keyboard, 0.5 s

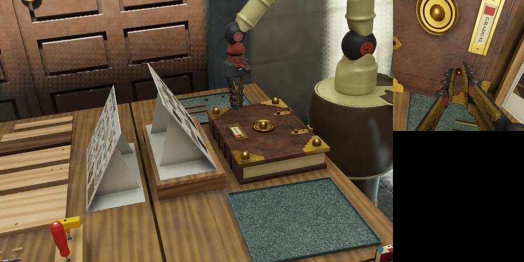R 108 705 1562, 0 100 1, -88 1 -48, 12. Base. Camera 1720, -3 46 89, 100 7 0

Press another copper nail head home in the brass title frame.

> d2 s106 e13 x12
